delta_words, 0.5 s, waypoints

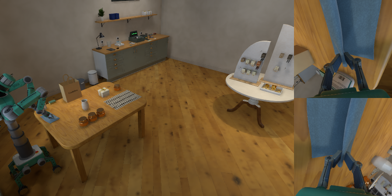R -1295 1475 1929, 31 84 44, 47 -54 70, 6. L -1464 1478 2048, 31 84 45, -47 55 -69, 6. Base. Camera 2291, 0 52 85, 100 1 0

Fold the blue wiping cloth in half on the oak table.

R left 13 down 24 near 21 tipaway 5 tipright 3 open 2 L left 14 down 24 near 22 tipaway 5 tipright 3 open 1 B500500500
